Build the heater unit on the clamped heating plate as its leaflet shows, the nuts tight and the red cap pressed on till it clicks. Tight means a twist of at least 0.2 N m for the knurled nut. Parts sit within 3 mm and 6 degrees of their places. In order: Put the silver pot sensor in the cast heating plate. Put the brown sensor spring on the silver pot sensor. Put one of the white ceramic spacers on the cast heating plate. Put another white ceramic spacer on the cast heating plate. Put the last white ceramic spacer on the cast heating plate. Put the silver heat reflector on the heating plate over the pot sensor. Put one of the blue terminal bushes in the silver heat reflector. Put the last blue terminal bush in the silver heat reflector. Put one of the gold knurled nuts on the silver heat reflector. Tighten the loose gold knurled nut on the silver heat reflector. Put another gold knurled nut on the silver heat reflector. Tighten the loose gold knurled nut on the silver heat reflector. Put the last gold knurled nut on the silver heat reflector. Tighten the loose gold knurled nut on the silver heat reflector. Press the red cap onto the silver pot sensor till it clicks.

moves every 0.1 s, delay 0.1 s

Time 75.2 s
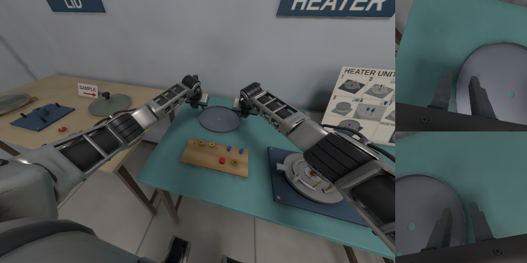C544 R557603386518582555595500469020e567554287 L503603403518582554595500469021e450564316 E517544

R500515501 L500516501
R499511500 L500513500
R499511499 L500511500
R500509500 L500508500
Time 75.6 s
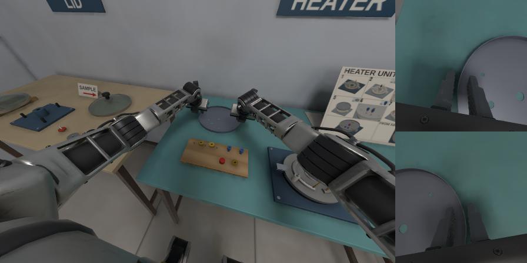C544 R556610386518582555595500468020e565555287 L503610404518582554595500469021e452565315 E517544

R500505500 L501505500
R500502500
L500501500
hold
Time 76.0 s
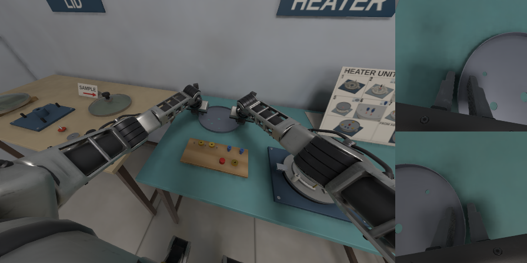C544 R556612386518582555595500469020e563556287 L504612404518582554595500469021e453566315 E517544

R500500500500500501480 L500500500500500500480
hold
hold
hold
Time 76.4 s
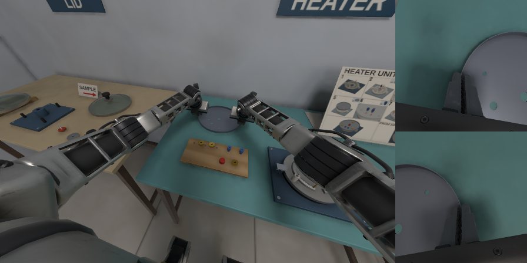C544 R556612387518582555595501468003e564556287 L504613403518582554595500468003e453566314 E517544

hold
hold
R498490499 L498489502
R498479499 L498479502
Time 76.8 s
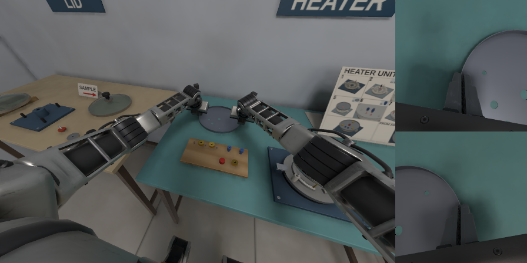C544 R557612387518582555594501467003e563556287 L504613403519582554594500467003e452566314 E517544

R499473498 L499472501
R498475495 L498473498
R496474488 L496473491
R494473481 L493472484
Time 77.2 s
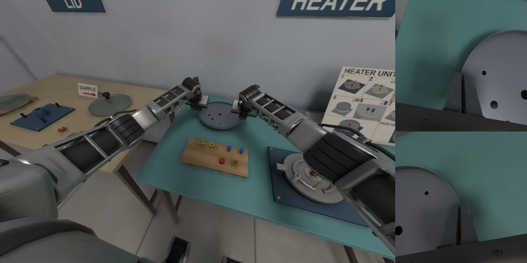C544 R556603386518582555594501467003e568553287 L504603402519582553594500467003e450564316 E517544

R491474474 L491473477
R490476469 L490474472
R489477466 L489475470
R489477466 L489475470e481504495
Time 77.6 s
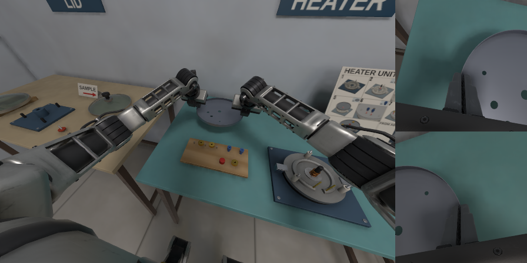C544 R553592376519581555594501467003e580553284 L501592392519582554594500467003e440565314 E517544

R489477467 L489475470500498500500e483503495
R489477468 L489475470
R489476467 L489475470
R489477468e508499496 L489476471
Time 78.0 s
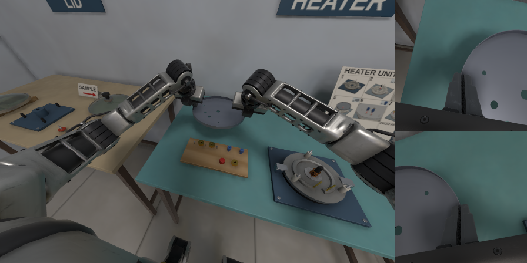C544 R549582361519581555594501467003e588553280 L496582378519582554594500466003e431566312 E517544

R490479471e507494498 L490478474
R492484476e509487499 L491482479e490494500
R495490486e507488499 L494489488e493494501
hold
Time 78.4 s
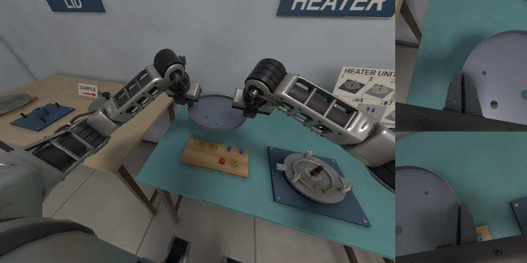C544 R545573349519581555594501467003e591550279 L493573366519582553594500466003e426565311 E517544

R500500499 L499498502
hold
hold
B500500506
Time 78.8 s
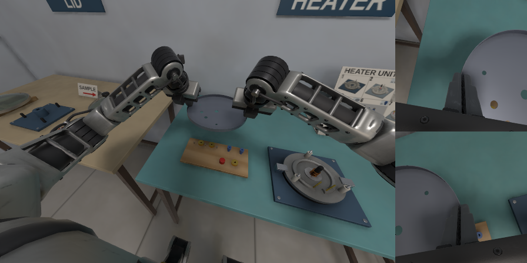C544 R545572348518582555594501467003e592548279 L493573365519583553594500466003e425564311 E517544

B500500517
B500500530
R498500500 L497498503 B500500541
B500500551
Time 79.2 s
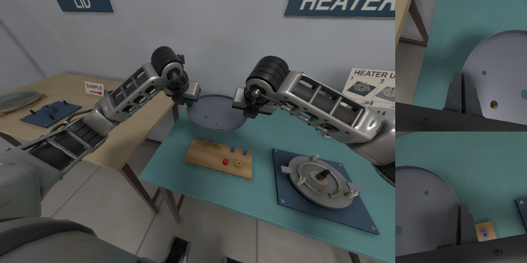C544 R545572348518582555594501467003e591548281 L493573365519583553594500466003e424564310 E517544

R498500500 L497498502 B500500560
B500500567
R498499500 B500500573
L498498503 B500500576
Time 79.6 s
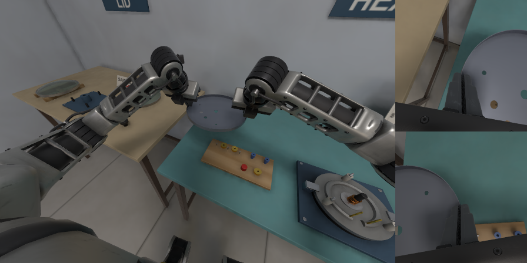C544 R545573348518582555594501467003e592549279 L492573365519583553594500466003e425564311 E517544

B500500577
B500500576
B500500574
B500500569
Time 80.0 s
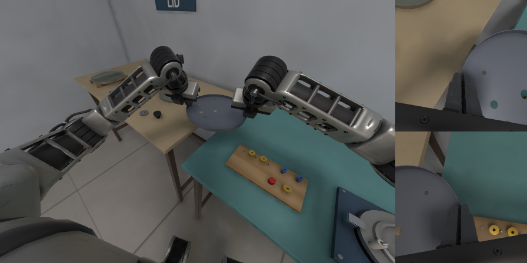C544 R544572348519582555594501467003e590548282 L492573365519583553594500466003e422564309 E517544

B500500562
B500500554
B500500544
R501500499 L500499502 B500500533
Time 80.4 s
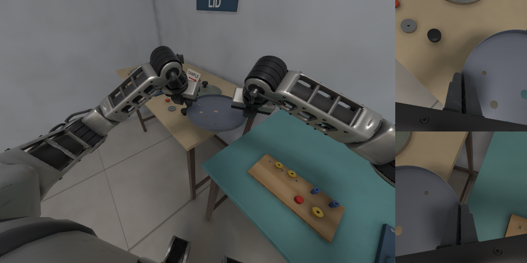C544 R544572348519582555594501467003e592548280 L492573365519583553594500466003e425564311 E517544

B500500521
B499500509
L500498503 B495500502
B488500499
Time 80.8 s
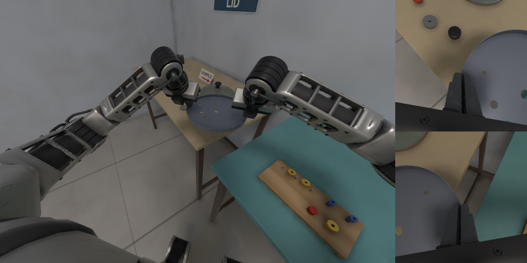C544 R545572348519582555594501467003e592548279 L492573365519583553594500466003e425564311 E517544

R500499499 B478500500
B467500500
L498497501 B458500500
B450500500
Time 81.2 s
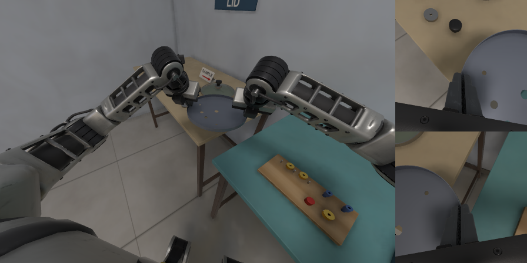C544 R545573348518582554594501467003e592548279 L493573365519583553594500466003e425564311 E517544

R499499499 B444500500
B439500500
B435500499
B433500499
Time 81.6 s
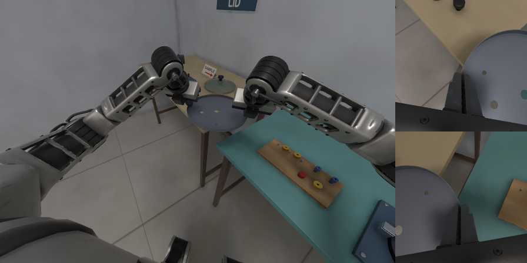C544 R545572348518582555594501467003e592548279 L493573365519583553594500466003e425564311 E517544

B432500500
B433500500
B435500500
B438500500
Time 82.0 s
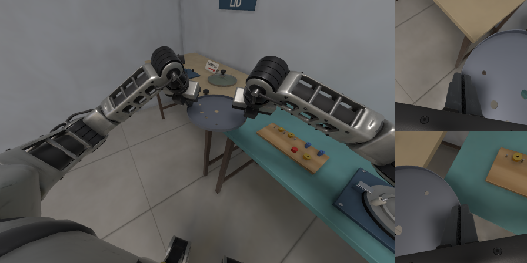C544 R545572348518582555594501467003e592548279 L493573365519583553594500466003e425564311 E517544

B443500500
B449500499
B457500499
B465500500
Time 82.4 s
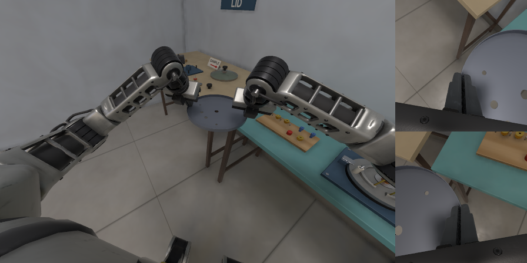C544 R545572348518582555594501467003e592549279 L493573365519583553594500466003e425564312 E517544

B474500500
B484500500
hold
B499500495
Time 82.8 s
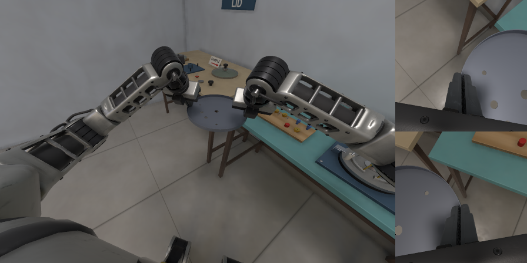C544 R545572348519582555594501467003e592548279 L493572365519583553594500466003e425564311 E517544

B500500485
B500500473
R500499499 L500498502 B500500463
R501500500 B500500453
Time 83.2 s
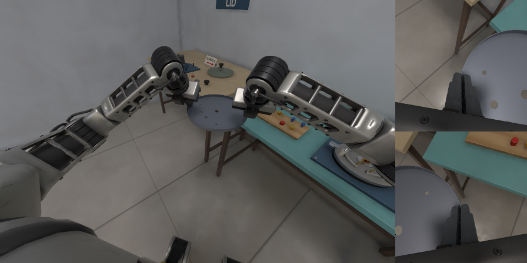C544 R545572348519582555594501467003e592548279 L493573365519583553594500466003e425564312 E517544

B499500445
B499500437
L499498502 B500500431
R500500499 B500500426
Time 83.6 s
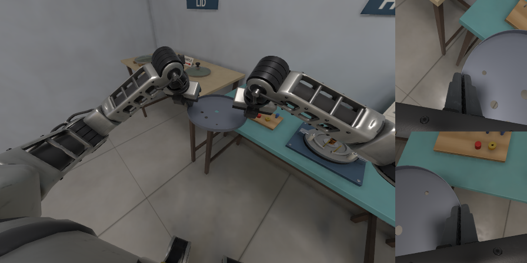C544 R545572348518582555594501467003e592548279 L493573365519583553594500466003e425564311 E517544

L499498503 B500500423
B500500421
B500500421
B500500422
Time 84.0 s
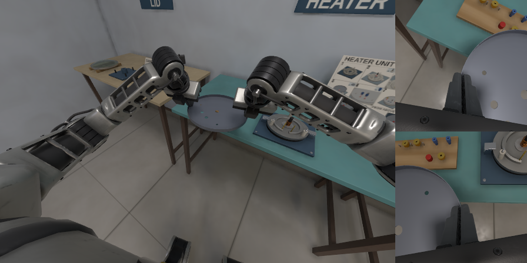C544 R545572348518582555594501467003e594549276 L493573365519583553594500466003e428564314 E517544

B500500425
B500500429
B500500435
B500500442
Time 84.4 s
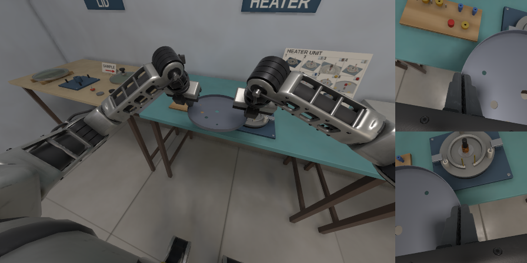C544 R545572348518582555594501467003e593549279 L493573365519583553594500466003e425564312 E517544

B500500450
B500500459
R498500500 B500500469
L497498503 B500500480
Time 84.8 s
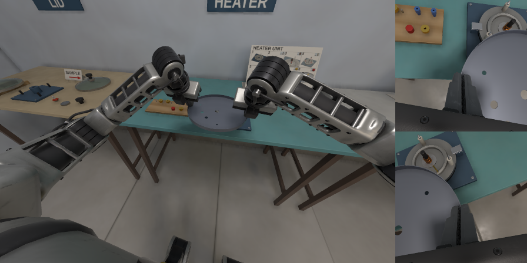C544 R545572348518582555594501467003e592549279 L493573365519583553594500466003e425564312 E517544

B500500491
R498499500 L497498502 B505500498
B516500501
B530500501
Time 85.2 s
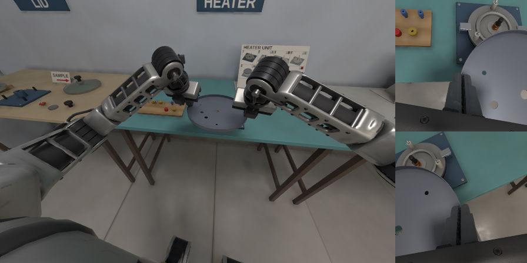C544 R545572348518582555594501467003e592549280 L493572365519583553594500466003e425564312 E517544

B542500501
B551500500
B558500500
B562500500
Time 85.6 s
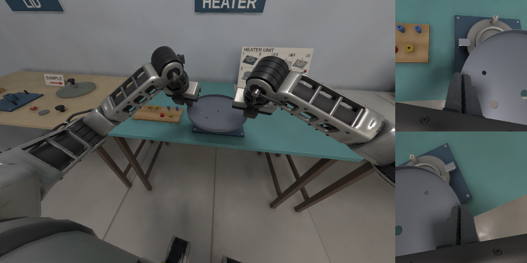C544 R545572348518582555594501467003e592548279 L493572365519583553594500466003e425564312 E517544

B563500501
B560500501
B555500501
B547500500
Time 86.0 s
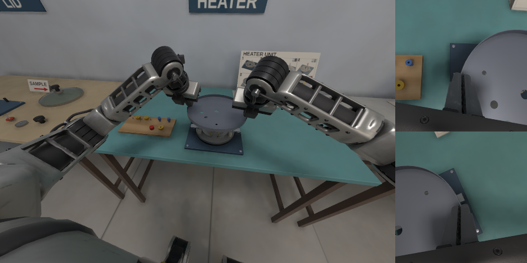C544 R545572348518582555594501467003e592548279 L493573365519583553594500466003e425564311 E517544

B536500500
B524500500
B511500500
hold
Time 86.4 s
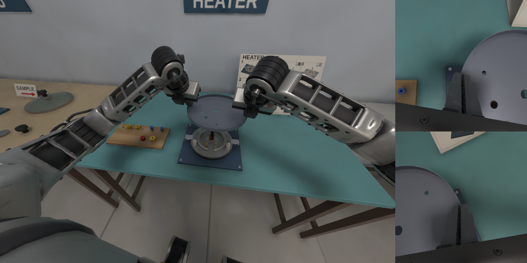C544 R545573348518582555594501467003e592548280 L493573364519583553594500466003e425564312 E517544

hold
hold
hold
hold
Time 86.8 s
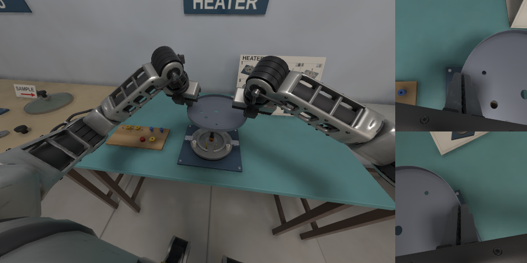C544 R545572348518582555594501467003e592548279 L493573365519583553594500466003e425564312 E517544

hold
R500497502500493500500 L497497490500493500500e497496501
R500495505500487500500 L494495480500487500500e496491503
R499495506500484500500 L493495476500484500500e497490504
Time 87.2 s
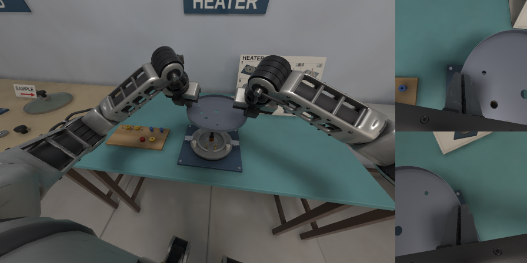C544 R545572348515582556596501473003e593548279 L492572362515583554596500472003e425563311 E517544

R498498507500484500500 L494498477500484500500e499491504
R497501508500484500500 L495501479500484500500e502492504
R497503508500484501500 L497503480500484500500e504492505
R497505509500484501500 L498504481501484500500e506491506
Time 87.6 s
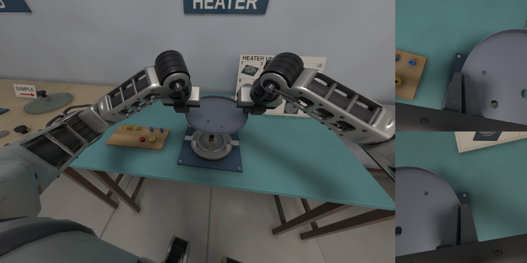C544 R544572352502582557600500496002e596548277 L489572352502583556600500495002e424560313 E517544

R496506511501484500500 L500505481501484500500e506485508
R495507511500483500500 L501507481500484499500e505475510
R494508510500483500500 L502508481500484499500e506469511
R493510510500484501500 L502509482500484500500e509469511
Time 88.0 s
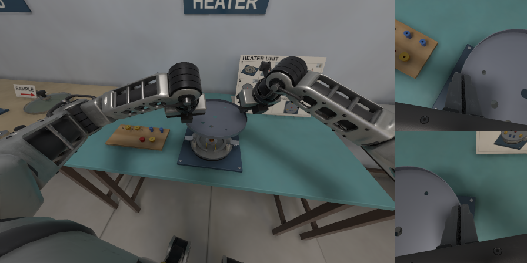C544 R543574356490582557599500516002e598549275 L489575345491583555599500516002e426553316 E517544

R492511510500484501500 L503510483500484500500e513471510
R492511510500484500500 L503511483500484500500e518476508
R491511509500484500500 L504511483500484500500e519479507
R490512508500484500500 L505511483500484500500e522482506
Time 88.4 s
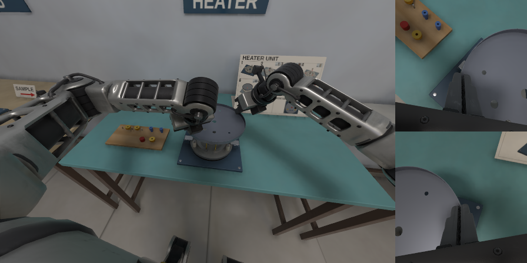C544 R540579361475581553591501542002e596551276 L491580336477583551591500541002e432541320 E517544

R490512508500484500500 L506511485500484500500e522486505
R491512507499486500500 L506511487500485500500e522492503
R492512506499488500500 L505512489500488500500e518493502
R495514502500493500500 L503514494501493500500e512493501
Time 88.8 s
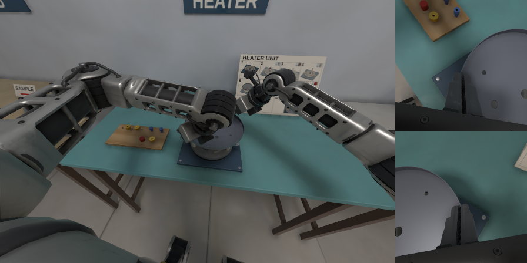C544 R536585365465581546580501560002e592553278 L493585330466583545580501560002e441536322 E517544

R499515499 L501514498e505494501
R500508499 L500508500e503496500
R500503499 Le500497501
hold
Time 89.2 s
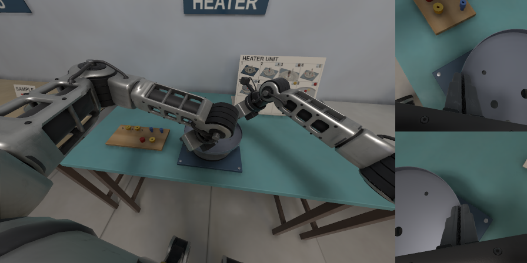C544 R535590365463581545578501563002e591555278 L493591328465583544578500563002e444534323 E517544

R501500499499499500500
hold
hold
R500501498499500500500 L498500500500500500500
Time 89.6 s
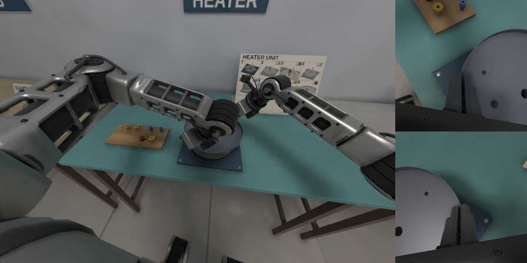C544 R535588365463581545578501563002e591554278 L494589328465583544578500563002e444532323 E517544

R500501496499501500500e501500500 L497501501500501500500e497493500
R500501497 L498502501e499490500
R500502498500500500500 L499502500e502492500
R500504499 L499503500e502493500
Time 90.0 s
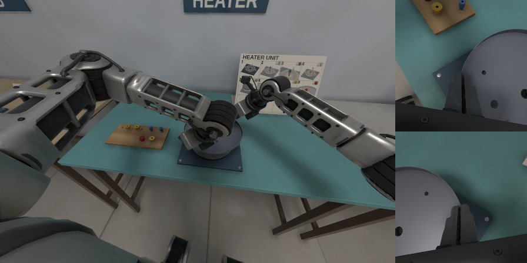C544 R535589364464581545579501562002e591554278 L493589329466583544579500561002e443530323 E517544

R500505499 L500505501e503494500
R500505499 L500505501e503497500
R500505499 L500505500e503496500
R500505499 L500505500e503498500
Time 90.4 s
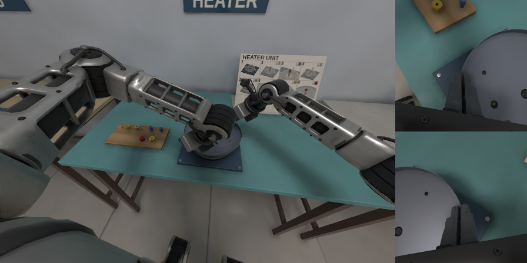C544 R535591364464581545579501561002e591555278 L493592328465583544579500561002e444528323 E517544

R500505500 L500505501
R500505500 L500505501
R500504499 L499505500
hold
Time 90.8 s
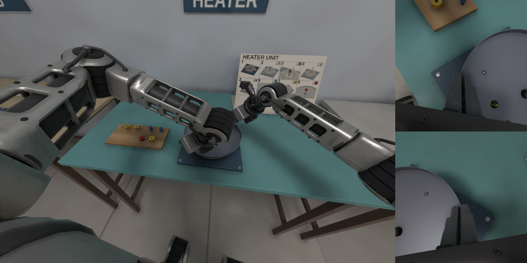C544 R535594364464581545579501562002e591556277 L493594329465583544579500561002e445527323 E517544

R500500499
R500500499
hold
L500500500
R499504501500497500500 L501504499501497500500
R498507502500495500500 L502508498501496500500
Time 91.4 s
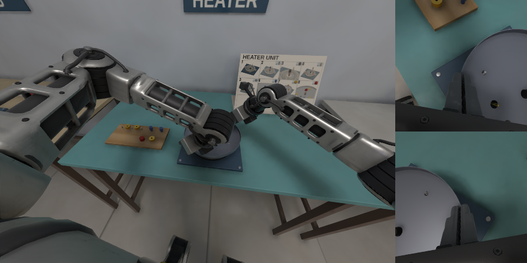C544 R535594364464581545579501562002e591557277 L493595328465583544579500562002e445528323 E517544

R498506501 L501506498500497500500
R499502500
R500502499499500499500 L500502499499500500500
R501502497499502499500 L499502501499502500500
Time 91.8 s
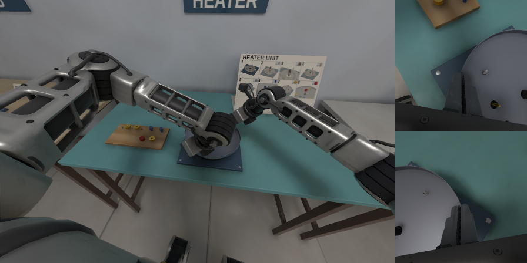C544 R534596365462581545577501563003e590557278 L493596328464582544577500563003e446529323 E517544

R503502496499503500500 L497502503500504500500
R503502496499504500500 L497503504500504500500
R502501496 L498501502
hold
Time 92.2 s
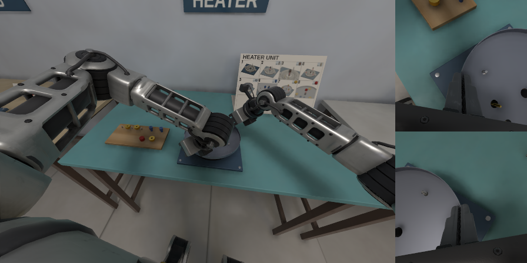C544 R535596364465581547580500560002e591558277 L493596329466583545580500560002e445529323 E517544

R500501498499499500500 L499501501500499500500
R499501499499497500500 L500501499500497500500
R499501499499497500500
hold
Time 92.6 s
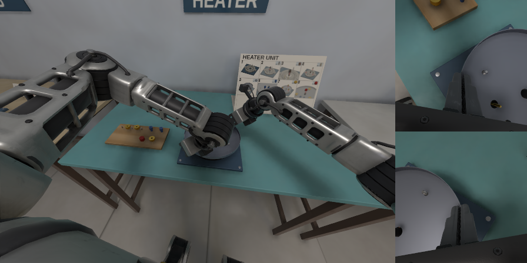C544 R535596364464581546579501561002e591558277 L493596329465583545579500561002e445529323 E517544

hold
R500501499499499500518 L500501500500499500518
hold
hold
R500500500
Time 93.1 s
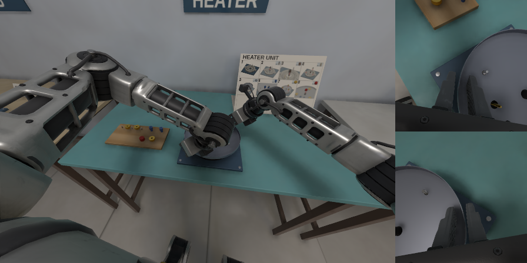C544 R535596364464581545579501562017e591558277 L493596329465583544579500561019e446529323 E517544

R500497500 L500498500
R501487500 L499487501
R504476497 L497475503500501500500e494478498
R515476488500505499505 L487474511500505500505e480473496
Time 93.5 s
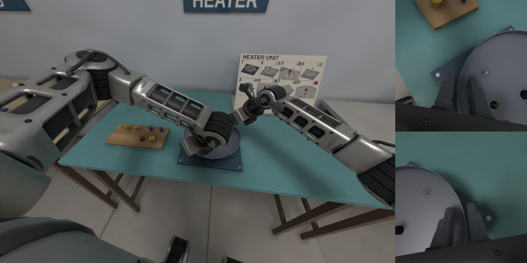C544 R535594364463582545578501562020e591557277 L493594329465583544579500562020e445528323 E517544

R527482478500511500506 L476479521500510500500e463480493
R535488472500515500500 L468486530500513500500
R540493467500516500503 L463492534500515500504
R542494466500516500500 L462501534500516500500
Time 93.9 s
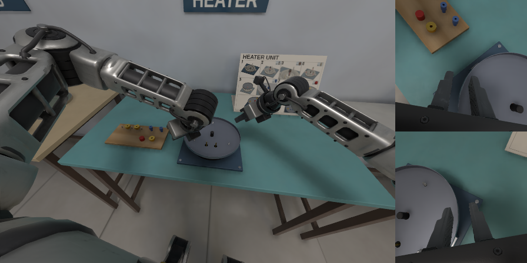C544 R545585356470581550586501551026e602554270 L483585337471583548586500551025e431519320 E517544

R543494465499516500504 L463509533501516500503
R543494465499516500500 L465517533501517500500
R543495465499516500503 L466521531501516501500e463510478
R543494465499517500500 L472520525501514501500
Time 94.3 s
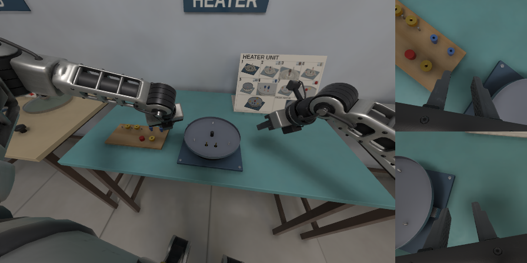C544 R564583341483582555596500528033e616553254 L467588352484582554596500529032e408522311 E517544

R543494464499517500504 L479516519500510500500
R543494464500516499500 L488510510500505500500
R543494465500516499503 L496503504500502500505
R542494465499516500500
